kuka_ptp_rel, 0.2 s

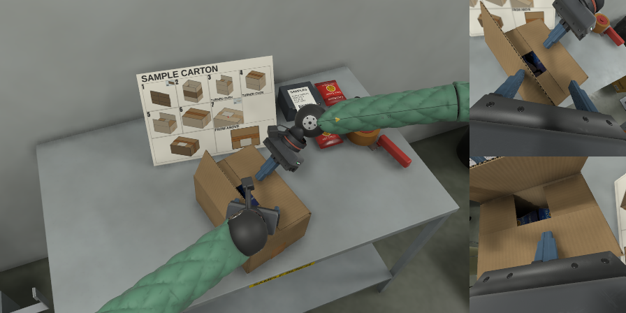R joints 68 32 -97 89 -69 40 -61, 758 48 150, -10 70 -70, 99 14 0, 0. L joints 48 56 -80 128 -156 51 49, 637 122 219, 57 -42 -70, -58 -81 0, 89. Torso joints 862. Base. Camera 184 385 1110, 55 -25 -80, -39 -92 2

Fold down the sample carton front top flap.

R: GRIP(1.3)
L: PTP_REL {A1 -0.76, A2 -1.59, A3 0.06, A4 -0.84, A5 -1.13, A6 0.58, A7 0.34}
L: GRIP(88.0)
